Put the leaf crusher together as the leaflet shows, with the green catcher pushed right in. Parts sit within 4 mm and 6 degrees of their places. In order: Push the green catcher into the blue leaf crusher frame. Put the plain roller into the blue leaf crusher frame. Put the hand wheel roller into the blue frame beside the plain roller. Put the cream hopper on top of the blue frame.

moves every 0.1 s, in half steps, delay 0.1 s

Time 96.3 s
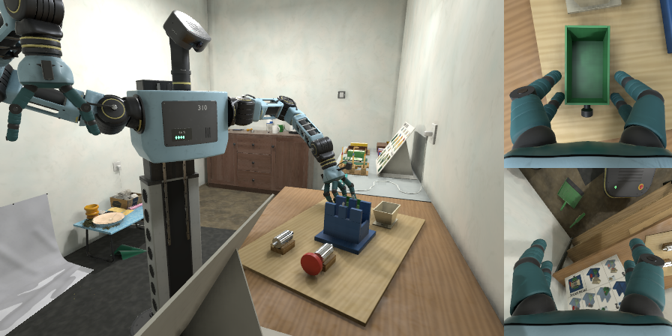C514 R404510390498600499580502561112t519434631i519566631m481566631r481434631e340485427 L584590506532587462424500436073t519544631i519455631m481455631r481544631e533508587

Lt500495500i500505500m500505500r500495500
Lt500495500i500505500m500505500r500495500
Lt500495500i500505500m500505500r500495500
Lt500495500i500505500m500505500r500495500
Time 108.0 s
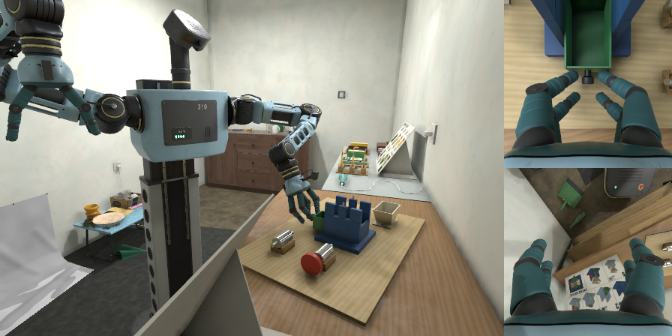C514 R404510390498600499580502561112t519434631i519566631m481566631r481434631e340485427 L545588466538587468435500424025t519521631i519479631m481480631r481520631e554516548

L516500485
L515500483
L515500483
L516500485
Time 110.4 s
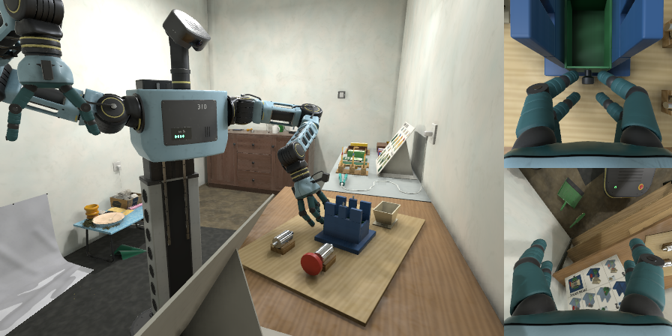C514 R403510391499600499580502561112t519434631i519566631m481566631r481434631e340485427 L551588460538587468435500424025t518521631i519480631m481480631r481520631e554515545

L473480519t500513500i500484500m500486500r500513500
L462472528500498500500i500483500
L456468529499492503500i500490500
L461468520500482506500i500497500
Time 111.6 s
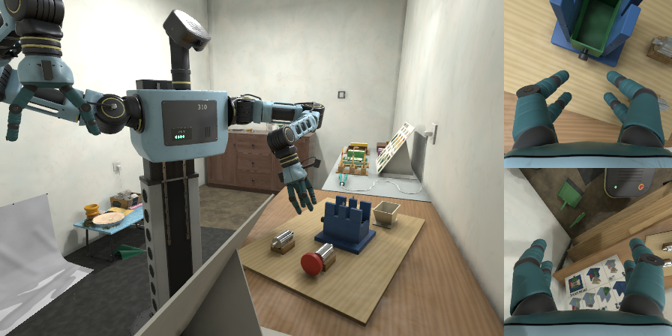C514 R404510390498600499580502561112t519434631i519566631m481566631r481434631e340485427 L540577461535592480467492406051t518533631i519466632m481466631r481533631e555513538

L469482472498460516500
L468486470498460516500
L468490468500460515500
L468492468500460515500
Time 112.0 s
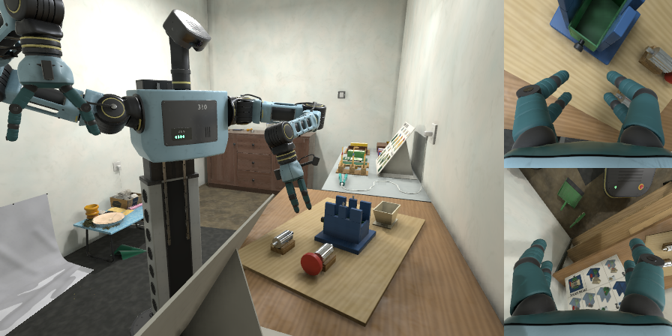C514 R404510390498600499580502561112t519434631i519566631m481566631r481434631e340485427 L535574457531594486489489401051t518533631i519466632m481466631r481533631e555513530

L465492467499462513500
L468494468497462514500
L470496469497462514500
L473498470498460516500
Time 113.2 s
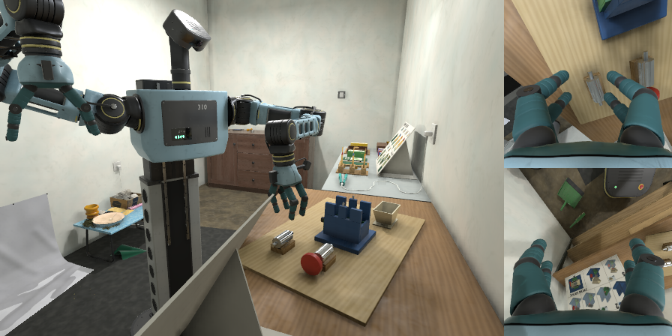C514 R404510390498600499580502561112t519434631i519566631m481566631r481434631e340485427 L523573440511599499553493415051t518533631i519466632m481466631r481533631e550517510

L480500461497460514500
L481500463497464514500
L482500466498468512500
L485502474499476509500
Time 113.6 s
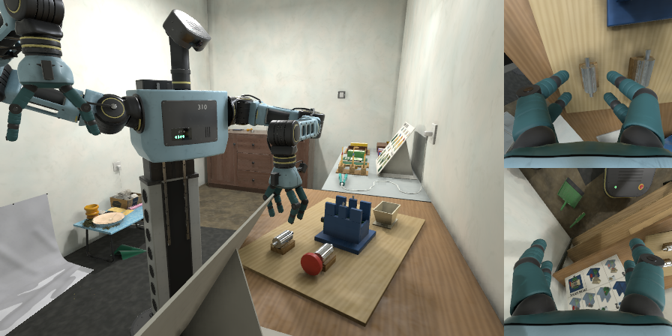C514 R404510390498600499580502561112t519434631i519566631m481566631r481434631e340485427 L521573434504600499569497428051t518533631i519466632m481466631r481533631e547518505

L487502479499482507500
hold
L493500494
hold
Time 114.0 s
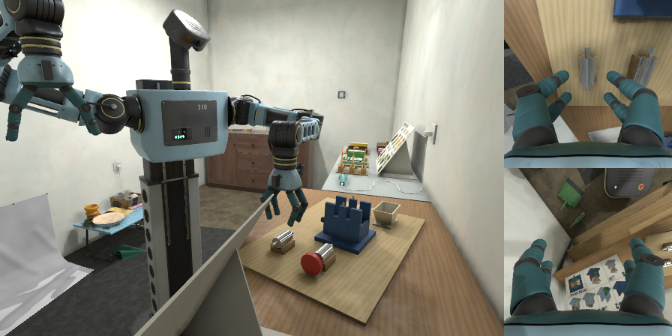C514 R404510390498600499580502561112t519434631i519566631m481566631r481434631e340485427 L519573431500600499576500435051t518533631i519466632m481466631r481533631e546519503

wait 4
L499500503
hold
hold
hold
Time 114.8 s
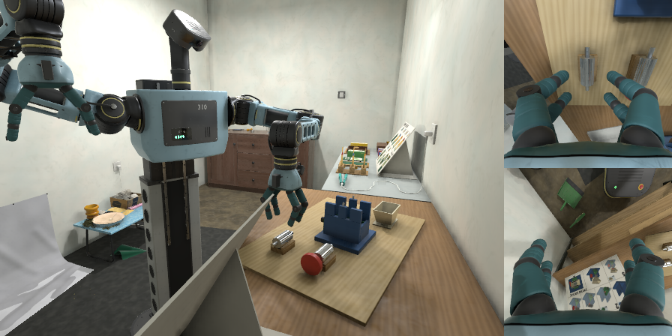C514 R404510390498600499580502561112t519434631i519566631m481566631r481434631e340485427 L519573431500600499576500435051t518533631i519466632m481466631r481533631e546519503

L496506500
L496512500
L494524502
L494532502500498500500
L494540502e497512499
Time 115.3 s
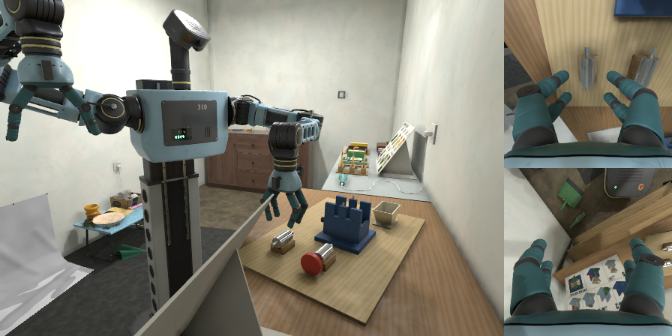C514 R404510390498600499580502561112t519434631i519566631m481566631r481434631e340485427 L519574431500600499576500435051t518533631i519466632m481466631r481533631e545520503

L494544502
L494546502
L496544501499500498500
L499542503
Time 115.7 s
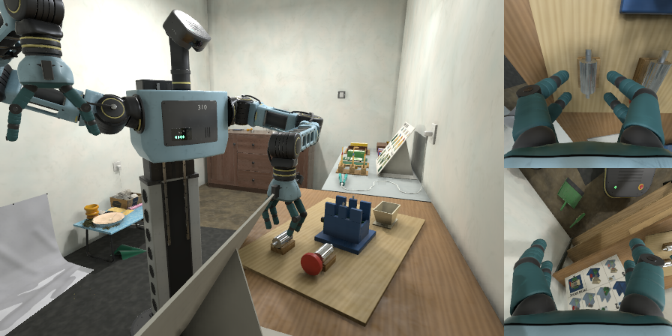C514 R404510390498600499580502561112t519434631i519566631m481566631r481434631e340485427 L519580431500600499577500436051t518533631i519466632m481466631r481533631e545522503

L498538501
L496530501
L496524501
hold
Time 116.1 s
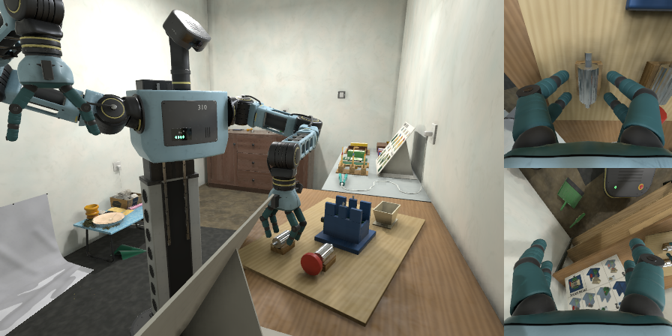C514 R404510390498600499580502561112t519434631i519566631m481566631r481434631e340485427 L519586431500600499577499436051t518533631i519466632m481466631r481533631e544524503

hold
hold
hold
Lt500495500i500505500m500505500r500495500
L499502503
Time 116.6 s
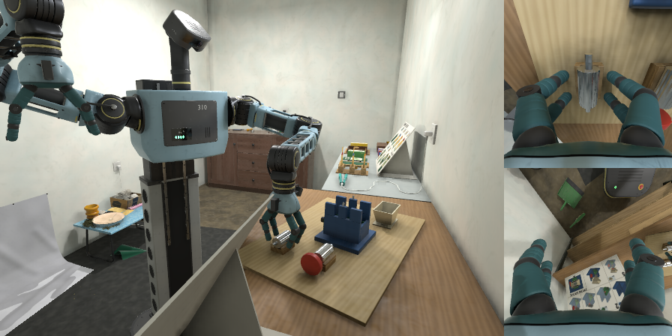C514 R404510390498600499580502561112t519434631i519566631m481566631r481434631e340485427 L519589431500600499577499436051t518533631i519466632m481466631r481533631e544525503

Lt500495500i500505500m500505500r500495500
Lt500494500i500506500m500505500r500495500
Lt500494500i500506500m500505500r500495500
Lt500494500i500506500m500505500r500495500
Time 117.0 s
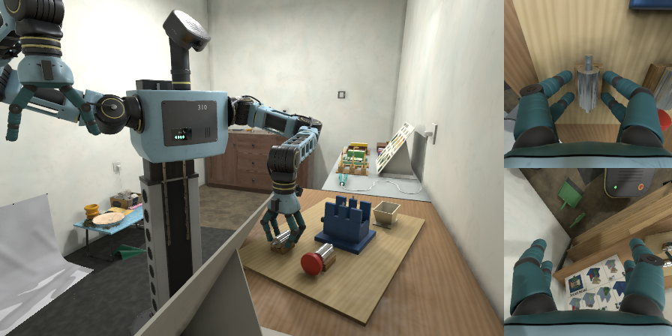C514 R404510390498600499580502561112t519434631i519566631m481566631r481434631e340485427 L519589431500600499577499436040t518528631i519471632m481471631r481528631e544525503

Lt500494500i500506500m500505500r500495500
Lt500494500i500507500m500505500r500495500
Lt500494500i500506500m500505500r500495500
Lt500499499i500502499m500505500r500495500
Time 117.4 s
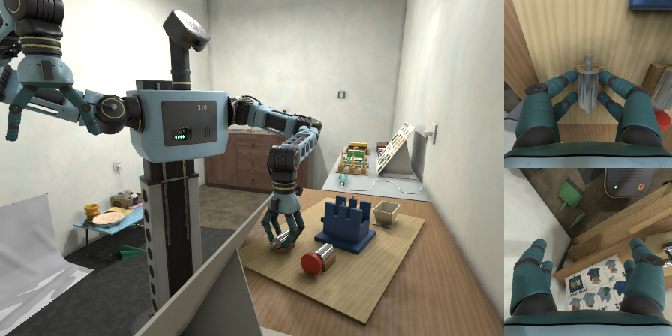C514 R404510390498600499580502561112t519434631i519566631m481566631r481434631e340485427 L519589431500600499577499436029t518522632i519477632m481476631r481523631e544525503

Lt500494498i500508497m500506498r500494498
Lt500486495i500521492m500518493r500482493
Lt500479491i500531485m500529486r500471486
Lt500477490i500533483m500531484r500469484
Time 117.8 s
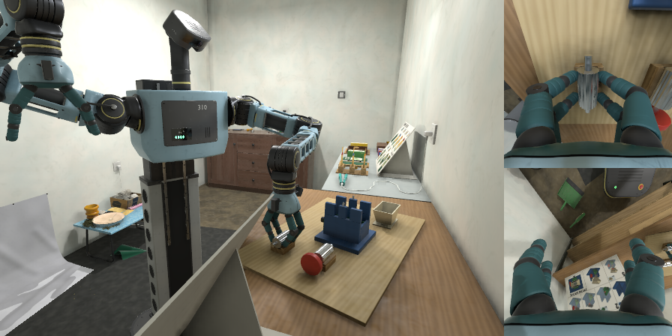C514 R404510390498600499580502561112t519434631i519566631m481566631r481434631e340485427 L519589431500600499577499436024t518520631i519480631m481480631r481520631e544525503

Li500532484m500530485
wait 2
L495488504
L495472504
L495450504
L498432505
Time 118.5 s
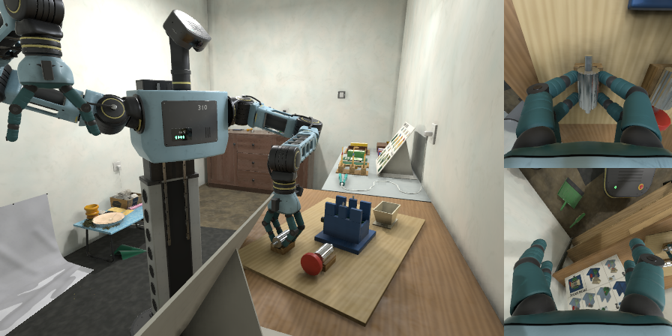C514 R404510390498600499580502561112t519434631i519566631m481566631r481434631e340485427 L519588431500600499577499436023t518519631i519480631m481480631r481520631e545525503

L505422502
L518412497
L534406493
L546406490
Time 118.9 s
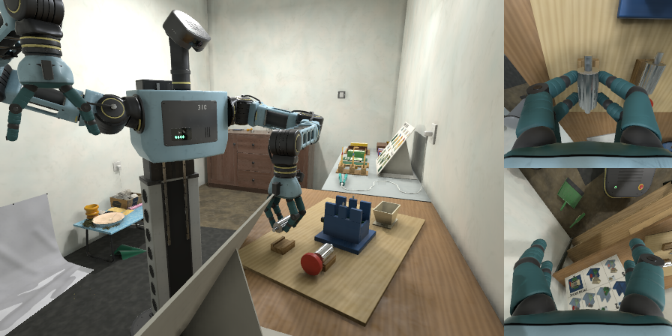C514 R403510391498600499580502561112t519434631i519566631m481566631r481434631e340485427 L520577432500600499577499436023t518519631i519480631m481480631r481520630e546520504

L558420494
L564436498
L570454502500500500500
L571468506
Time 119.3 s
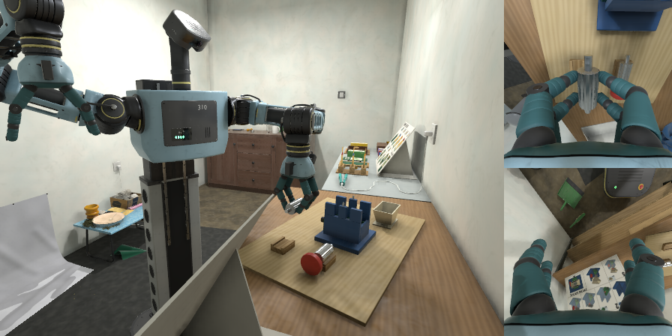C514 R404510390498600499580502561112t519434631i519566631m481566631r481434631e340485427 L529564430500600499577499436023t518519631i519480631m481480631r481519630e547514505

L579476509
L586482510
L590486515
L593490521
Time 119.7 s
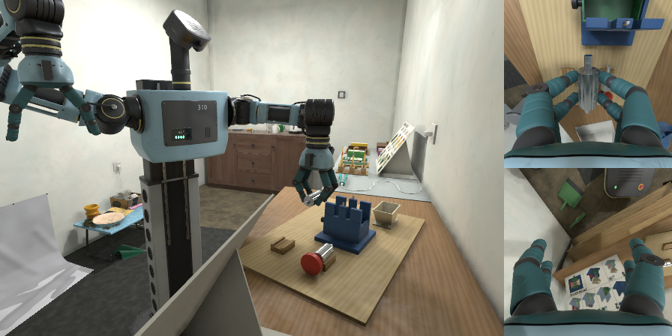C514 R404510390498600499580502561112t519434631i519566631m481566631r481434631e340485427 L541559431500600499577500436023t518519631i519480631m481480631r481519630e549512507

L591494528
L590496535
L583502540
L574508545
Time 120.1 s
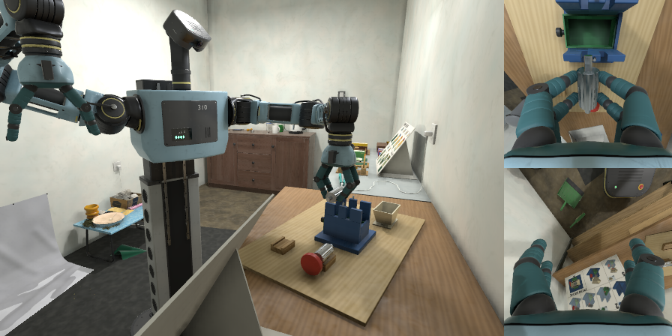C514 R404510390499600499580502561112t519434631i519566631m481566631r481434631e340485427 L556558434499600499577500436023t518519631i519480631m481480631r481519630e551511511

L561516544
L550522543
L536524535
L524522527
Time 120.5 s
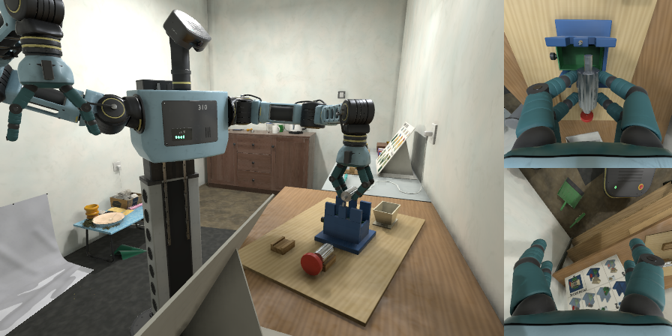C514 R404510390499600499580502561112t519434631i519566631m481566631r481434631e340485427 L567560441500600499577499436023t518519631i519480631m481480631r481519630e553512517

L514516518
hold
hold
hold
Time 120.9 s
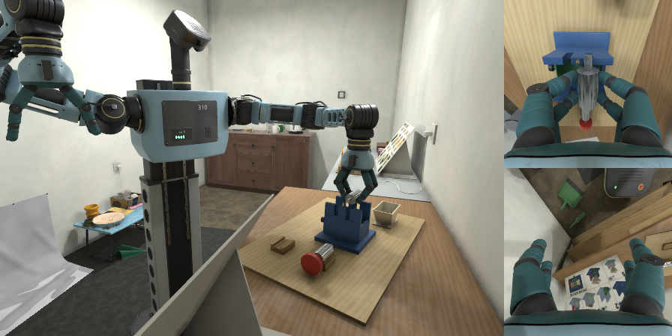C514 R404510390498600499580502561112t519434631i519566631m481566631r481434631e340485427 L571564444500600499577499436023t518519631i519480631m481480631r481519630e553513520

hold
L496502500
L495504498
L495508498
L496510500
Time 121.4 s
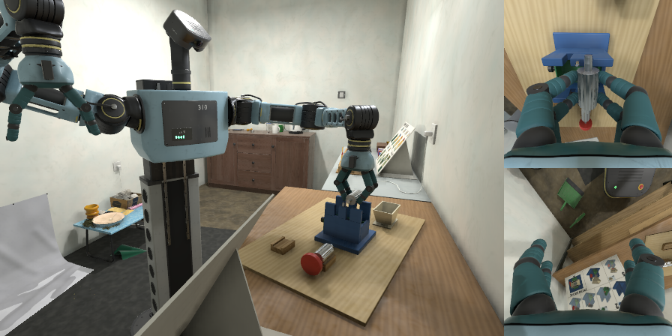C514 R404510390498600499580502561112t519434631i519566631m481566631r481434631e340485427 L571564444500600499577499436023t518519631i519480631m481480631r481519630e553513520

L496512500
L496512500
hold
hold
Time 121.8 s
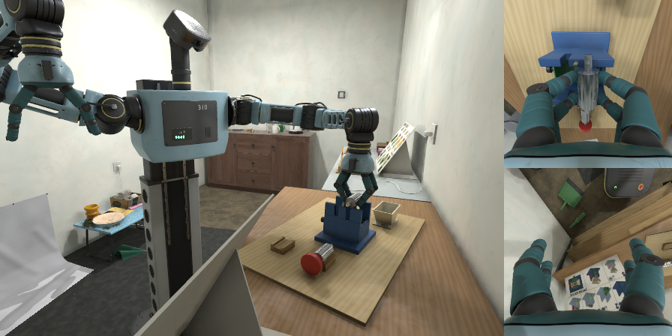C514 R404510390498600499580502561112t519434631i519566631m481566631r481434631e340485427 L571566444500600499577499436023t518519631i519480631m481480631r481519630e553514519

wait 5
L494498502
hold
hold
hold
L496500500
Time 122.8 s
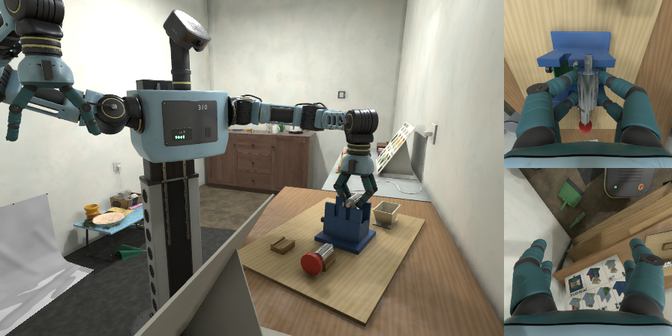C514 R404510390498600499580502561112t519434631i519566631m481566631r481434631e340485427 L571566444500600499577499436022t518519631i519480631m481480631r481519630e553514519

L495502498
L495506498
L495508498
L496510500
L494512502
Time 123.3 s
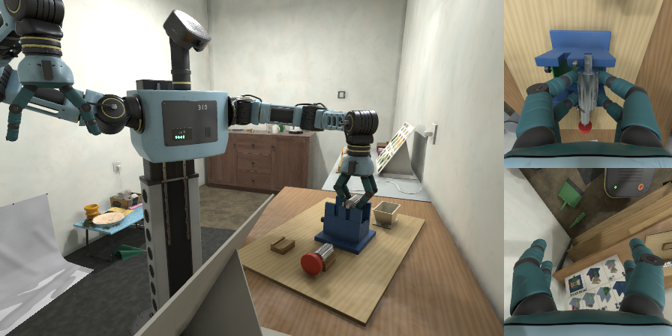C514 R404510390498600499580502561112t519434631i519566631m481566631r481434631e340485427 L571567443500600499577499436022t518519631i519480631m481480631r481519630e553514519

L494512502t500479492m500530485
L494514502
L496514501
L496514501
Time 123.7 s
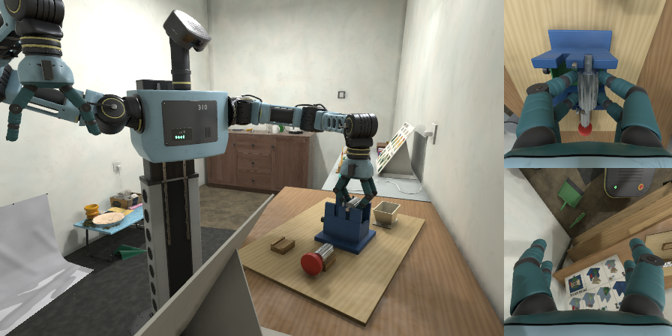C514 R404510390498600499580502561112t519434631i519566631m481566631r481434631e340485427 L570569443500600499577499436023t518519631i519481631m481480631r481519630e553515519

L496514500
L494516500
L494516502
L494514502
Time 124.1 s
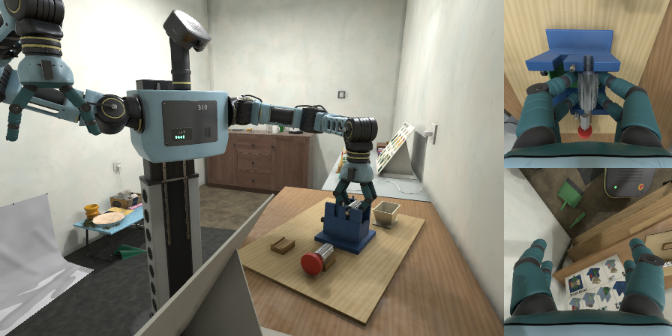C514 R404510390498600499580502561112t519434631i519566631m481566631r481434631e340485427 L570572443500600499577499436023t518519631i519480631m481480631r481519630e553516519

L494512502
L494510502500498500500
L494508502
L494506502
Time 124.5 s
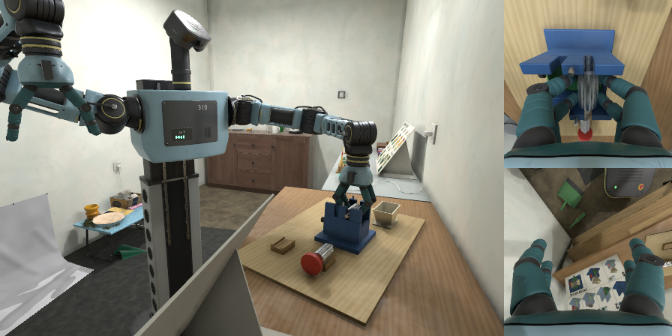C514 R404510390498600499580502561112t519434631i519566631m481566631r481434631e340485427 L570574443500600499577499436022t518519631i519481631m481480630r481519630e553517519

hold
hold
hold
hold
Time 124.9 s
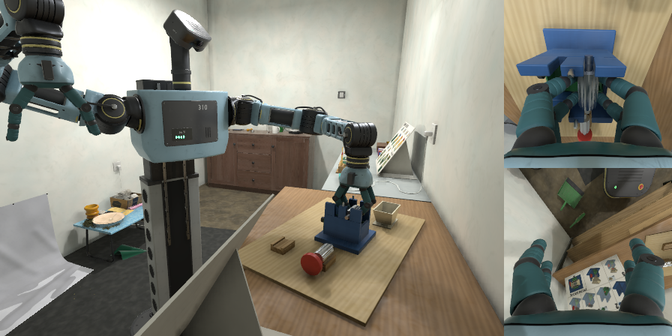C514 R404510390498600499579502561112t519434631i519566631m481566631r481434631e340485427 L570575443500600499577499436022t518519631i519481631m481480630r481519630e552517519

L496500501
L497502503
hold
L497502503
L495502504
hold
